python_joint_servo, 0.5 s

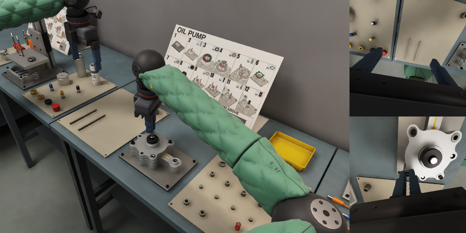R joints 85 22 -77 104 -93 101 152, 703 75 852, 0 0 -100, -94 -34 0, 8. L joints 98 62 -79 110 100 -106 50, 698 361 983, -1 0 -100, 0 -100 0, 110. Torso joints 459. Base. Camera 252 -380 1388, 62 50 -61, 64 -77 3
right.servo_j([1.479, 0.376, -1.350, 1.812, -1.616, 1.764, 2.648])
right.gripper.move(0.008)
left.servo_j([1.716, 1.078, -1.380, 1.924, 1.744, -1.847, 0.878])
left.gripper.move(0.110)
torso.move(0.459)
base.move(0.000, 0.000, 0.000)

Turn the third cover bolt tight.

right.servo_j([1.480, 0.375, -1.352, 1.811, -1.616, 1.765, 2.616])
right.gripper.move(0.015)
